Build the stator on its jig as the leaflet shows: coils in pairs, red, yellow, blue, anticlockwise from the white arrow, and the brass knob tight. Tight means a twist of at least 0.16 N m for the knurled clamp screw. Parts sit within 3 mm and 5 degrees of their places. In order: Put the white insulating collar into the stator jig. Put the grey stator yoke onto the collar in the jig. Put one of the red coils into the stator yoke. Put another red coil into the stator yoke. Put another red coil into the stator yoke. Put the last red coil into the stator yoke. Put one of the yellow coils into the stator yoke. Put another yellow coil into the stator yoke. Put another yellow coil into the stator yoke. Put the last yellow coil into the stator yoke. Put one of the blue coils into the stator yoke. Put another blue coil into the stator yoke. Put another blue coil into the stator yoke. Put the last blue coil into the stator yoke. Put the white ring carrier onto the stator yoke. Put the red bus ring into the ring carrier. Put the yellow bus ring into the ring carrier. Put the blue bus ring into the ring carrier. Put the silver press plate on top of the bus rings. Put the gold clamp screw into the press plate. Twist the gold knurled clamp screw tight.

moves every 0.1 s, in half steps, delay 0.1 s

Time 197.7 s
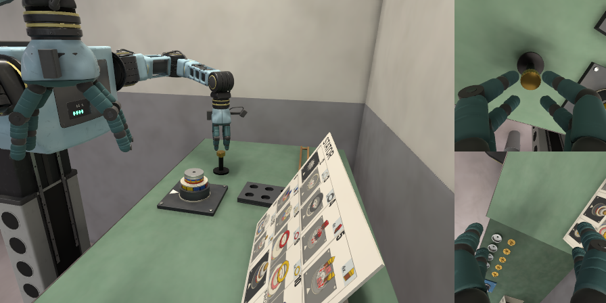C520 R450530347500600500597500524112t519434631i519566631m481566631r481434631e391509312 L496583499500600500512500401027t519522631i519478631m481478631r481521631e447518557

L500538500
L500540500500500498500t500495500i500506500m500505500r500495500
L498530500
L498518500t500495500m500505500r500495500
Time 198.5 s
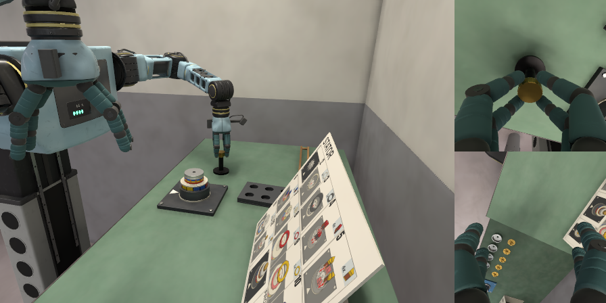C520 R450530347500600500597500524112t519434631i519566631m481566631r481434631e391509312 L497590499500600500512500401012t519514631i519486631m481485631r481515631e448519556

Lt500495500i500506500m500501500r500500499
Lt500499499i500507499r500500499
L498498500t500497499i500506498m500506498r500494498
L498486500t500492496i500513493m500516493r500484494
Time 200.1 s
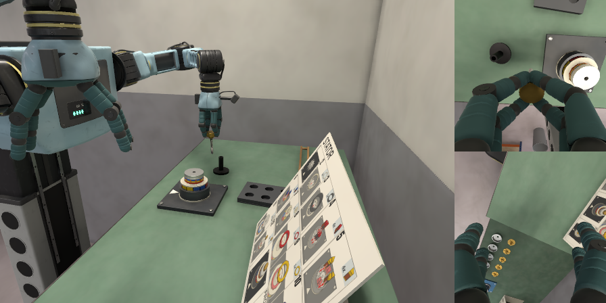C520 R450530347500600500597500524112t519434631i519566631m481566631r481434631e391509312 L488565475501600501475501403000t520505629i519494630m481492630r481511631e461510547

L443502371498560502500e580474388
L456512404498546502500e555482414
L469516437498532500500
L481514466
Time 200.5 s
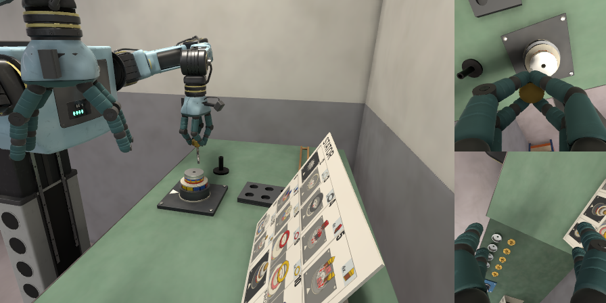C520 R450530347500600500597500524112t519434631i519566631m481566631r481434631e391509312 L479565454500600501444501417000t520505629i519494630m481492630r481511631e475505530

hold
hold
hold
L498500500498500502500
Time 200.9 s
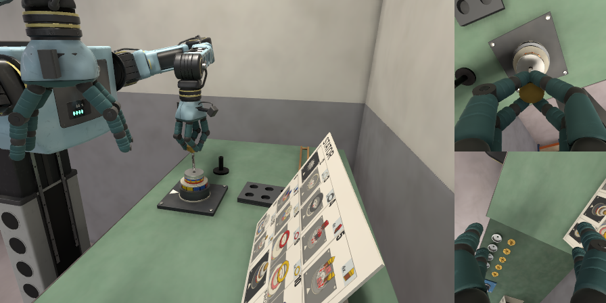C520 R450530347500600500597500524112t519434631i519566631m481566631r481434631e391509312 L477567450501600501438501421000t520505629i519494630m481492630r481511631e477505526

hold
hold
L500502504
L499504506
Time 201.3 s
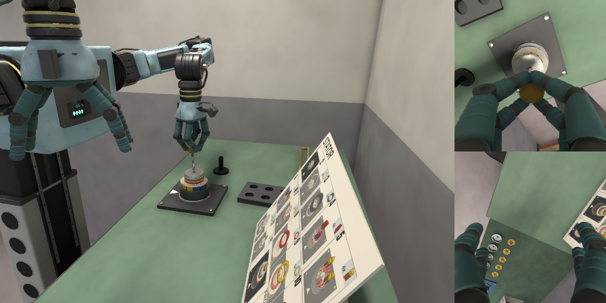C520 R450530347500600500597500524112t519434631i519566631m481566631r481434631e391509312 L477567449500600500438500421000t520505629i519494630m481492630r481511631e477505526

L499508506
L500512504
L498514502
L498514502
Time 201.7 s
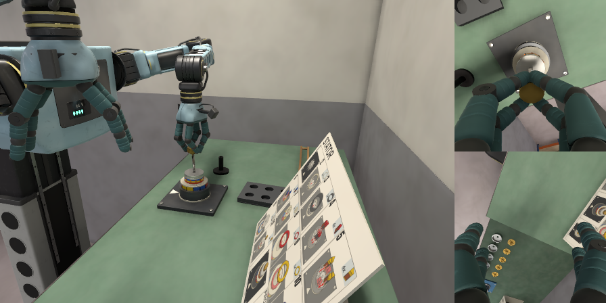C520 R450530347500600500597500524112t519434631i519566631m481566631r481434631e391509312 L477569450500600500438500421000t520505629i519494630m481492630r481511631e477506526

hold
hold
hold
hold
hold
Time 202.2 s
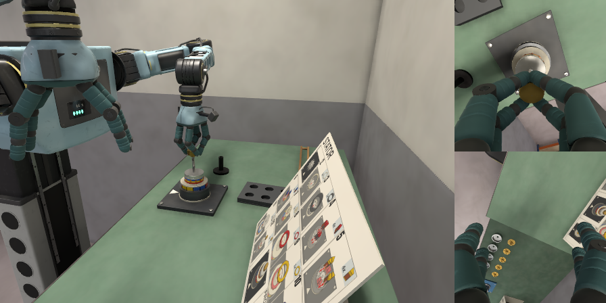C520 R450530347500600500597500524112t519434631i519566631m481566631r481434631e391509312 L477570450500600500438500421000t520505629i519494630m481492630r481511631e477507526

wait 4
L498508502500494498500
L498520502500488498500
L498536502500478500500
L498546502500470500500
L498548502500470500500
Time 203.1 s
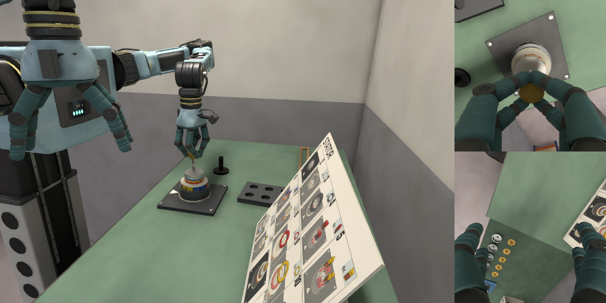C520 R449530347500600500597500524112t519434631i519566631m481566631r481434631e391509312 L477573450500600500443500418000t520505629i519494630m481492630r481511631e478508526

L498542502500474500500
L498532502
L498522502
L498512502
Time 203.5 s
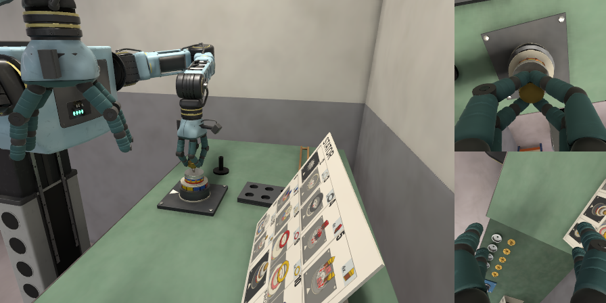C520 R450530347500600500597500524112t519434631i519566631m481566631r481434631e391509312 L477580450500600500455500411000t520505629i519494630m481492630r481511631e478511525

L498506502
hold
hold
L496500502498524498500
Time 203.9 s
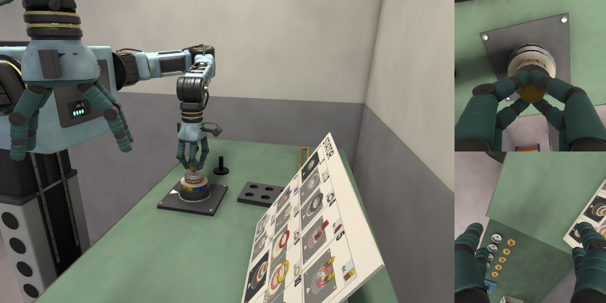C520 R450530347500600500597500524112t519434631i519566631m481566631r481434631e391509312 L478582450500600500456500410000t520505629i519494630m481492630r481510631e479512525

L496500502498552498500e498494500
L496500502498592498500
L496500502500624500500
L496500502500644500500
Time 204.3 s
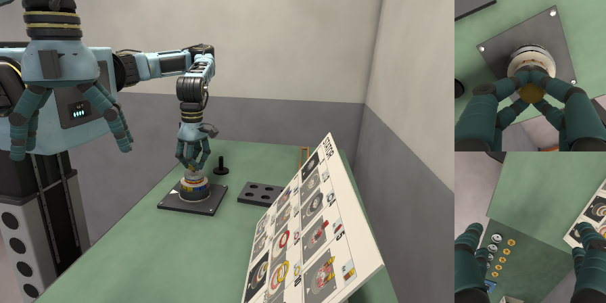C520 R450530347500600500597500524112t519434631i519566631m481566631r481434631e391510312 L478582450500600500431500427000t520505629i519493630m481492630r481510631e478511525

L496500502500656500500e502500498
L496500504500660498500
L496500504500660498500e500492498
L496500504500660500500
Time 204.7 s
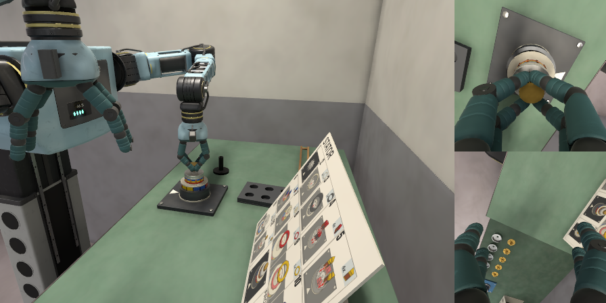C520 R450530347500600500597500524112t519434631i519566631m481566631r481434631e391509312 L478582450500600500400500501000t520505629i519493630m481492630r481510631e479511525

L496500506500662500500
L496500506500662500500e500500502
L496500506500662500500
L497500508500662502500
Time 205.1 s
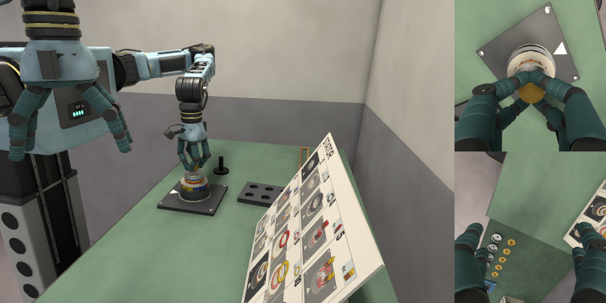C520 R450530347500600500597500524112t519434631i519566631m481566631r481434631e391509312 L478582449501600500436500577000t520505629i519493630m481492630r481510631e479511525

L497500508500662502500e498496502
L497500508500660502500
L497500508500660500500
L499500508500660500500
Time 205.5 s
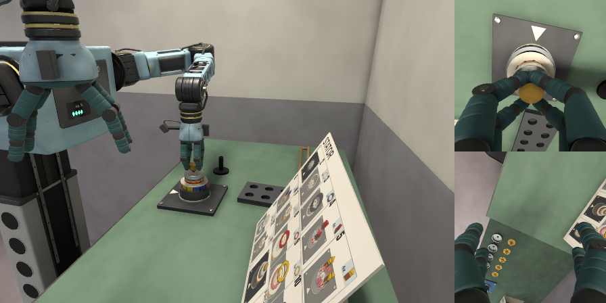C520 R449530347500600500597500524112t519434631i519566631m481566631r481434631e391509312 L477582449500600500507500600000t520505629i519493630m481492630r481510631e478511525

L499500506500662500500e500496498
L499500506502662500500
L499500506502662500500
L501500506502662500500
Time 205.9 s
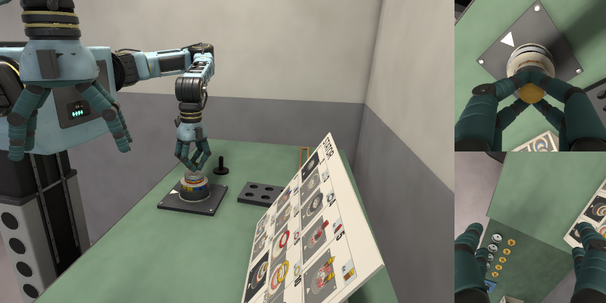C520 R449530347500600500597500524112t519434631i519566631m481566631r481434631e391509312 L477582450500600499587500550000t520505629i519493630m481492630r481510631e478511525

L501500506500660500500e500498498
L502498504500660498500
L502498504500660498500
L502498504500662498500
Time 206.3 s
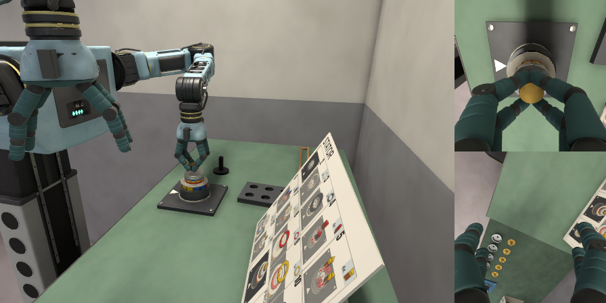C520 R449530347500600500597500524112t519434631i519566631m481566631r481434631e391509312 L477582450500600499594500466000t520505629i519493630m481492630r481510631e478511525

L502498504500658498500e500496498
L500498502500638498500
L500500502500610498500t499490495i500521488m500520489r500478488
L500498502500570498500t499497498i500512493m500512494r500486493
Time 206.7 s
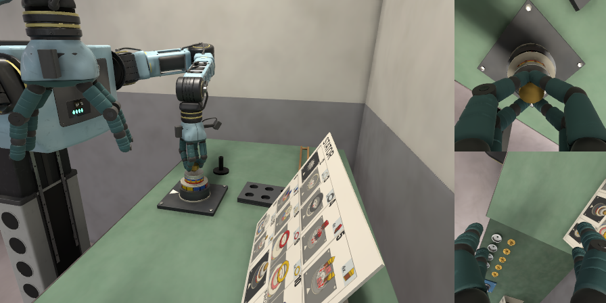C520 R450530347500600500597500524112t519434631i519566631m481566631r481434631e391509312 L477582450500600499540500408000t520505629i519493630m481492630r481510631e478510525

L500498502500530500500t499511501i500494499m500495499r500503498
L500498502500468500500t499520502i500482501m500483501r500515500
L498496500500410500500t499521502i500479501m500480501r500516500e500500498
L498498502502370500500t498518502i500479501m500480501r500517501
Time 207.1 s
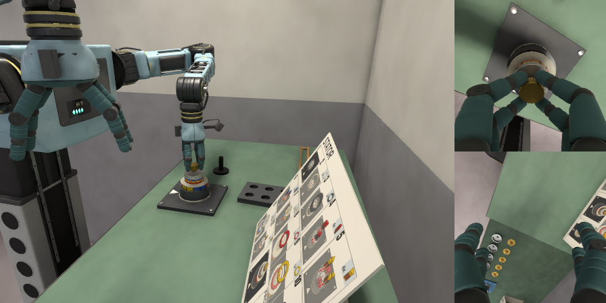C520 R449530347500600500597500524112t519434631i519566631m481566631r481434631e391509312 L477582450500600499530500405016t520518630i519485630m481485630r481517630e478511525

L498498502500350500500t499506501i500491501m500491501r500509501e500498496
L498498502500344500500i500498500m500498500r500502500
L498498502500342500500t500498500r500499500
L498500502500340500500i500502500m500502500r500498500e500498496
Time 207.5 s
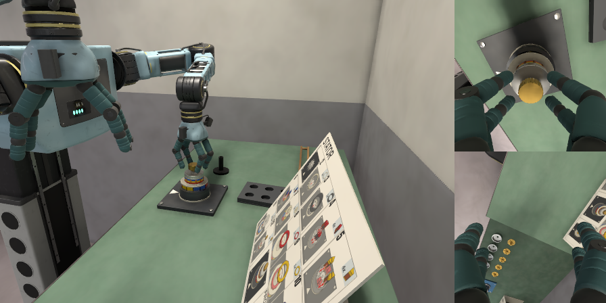C520 R450530347500600500597500524112t519434631i519566631m481566631r481434631e391509312 L477582450500600500589500455040t519528631i519472631m481472631r481528631e478510525

L498500502500340500500
L500500500500340500500
L502498500500340500500e500496496
L502500500500340500500
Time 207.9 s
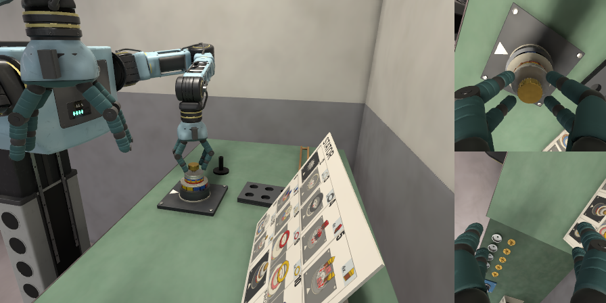C520 R450530347500600500597500524112t519434631i519566631m481566631r481434631e391509312 L477582450500600500596500529037t519527631i519473631m481473631r481527631e478511525

L504500500500342500500
L504500502500342502500
L506500504498340502500e498498504
L505500508498340500500
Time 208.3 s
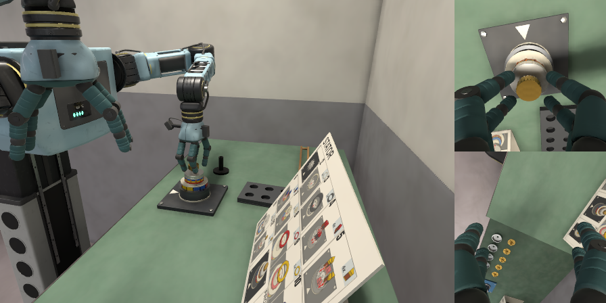C520 R449530347500600500597500524112t519434631i519566631m481566631r481434631e391510312 L478582450500600500530500595037t519527631i519474631m481473631r481527631e478511525

L503498510500340500500
L501498512500340500500
L497500514500340500500
L495500514500342500500e495500512
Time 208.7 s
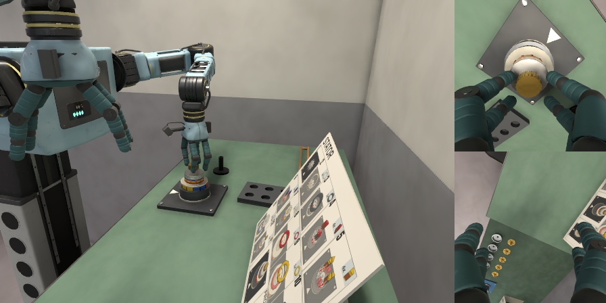C520 R449530347500600500597500524112t519434631i519566631m481566631r481434631e391510312 L479582451500600500446500584037t519527631i519474631m481473631r481527631e478511526

L491500515500342500500e493496511
L487498513500342500500
L481500510500340500500
L479500506500340500500
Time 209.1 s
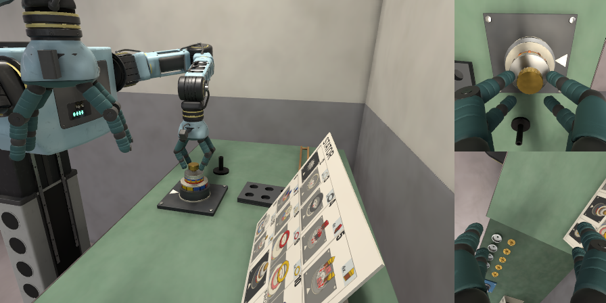C520 R449530347500600500597500524112t519434631i519566631m481566631r481434631e391510312 L478582453500600500403500524037t519527631i519474631m481473631r481527631e477511528

L478500502500340500500e500500500
L478500496500340500500
L479498492500348500500
L483498492500388500500
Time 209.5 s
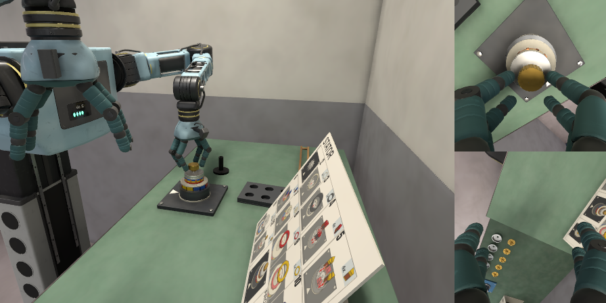C520 R450530347500600500597500524112t519434631i519566631m481566631r481434631e391510312 L475582453500600500426500433037t519527631i519474631m481473631r481527631e477511528

hold
hold
hold
hold
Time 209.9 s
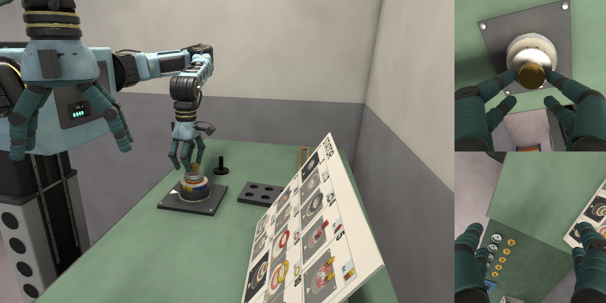C520 R450530347500600500597500524112t519434631i519566631m481566631r481434631e391510312 L473582452500600500456500410037t519527631i519474631m481473631r481527631e477511527

hold
L498502500t500494500i500506500m500506500r500494500
L500502498500504500500t500488500i500512500m500512500r500488500
L502502502500524500500t500488500m500512500r500488500
L503500506500552500500t500496498i500507498m500507498r500494498
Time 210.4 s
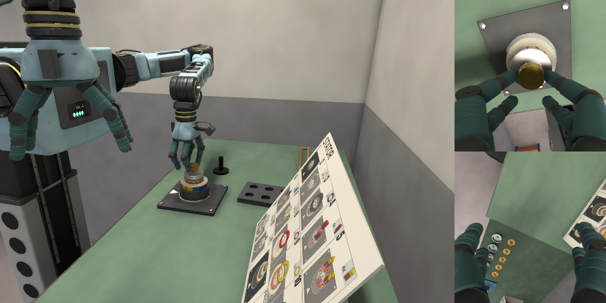C520 R449530347500600500597500524112t519434631i519566631m481566631r481434631e391510312 L473582452500600500456500410029t519523631i519478631m481478631r481522631e477511527

L509502513500590500500t500489495i500520491m500515493r500485493e495496510
L515502515500622500500t500481490i500533482m500524485r500476485e495498512
L519500514500644500500t500479490i500533482m500524486r500476486e495494512
L521500510498656500500t500475489i500535481m500519489r500481489e493496511
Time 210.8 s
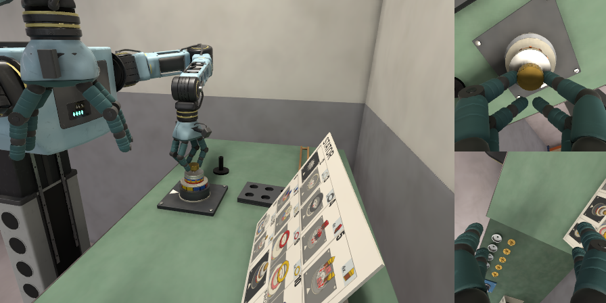C520 R450530347500600500597500524112t519434631i519566631m481566631r481434631e391509312 L474582453500600500425500434025t519521631i519480631m481494626r481507626e477511528

L524498504498660500500i500535482m500517491r500483491e496498506
L524498500500660500500t500476490
L523498494500660498500m500517490
L521498488500662498500e509498485
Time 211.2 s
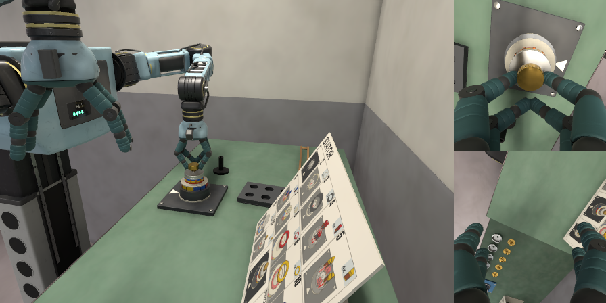C520 R450530347500600500597500524112t519434631i519566631m481566631r481434631e391510312 L478582454500600500401500513025t519521630i519480631m481495626r481505626e476511529

L517498483500662500500e509494485
L514498479500662500500e512494479
L508498477500660500500e512496479
L502498476500660500500e512496477
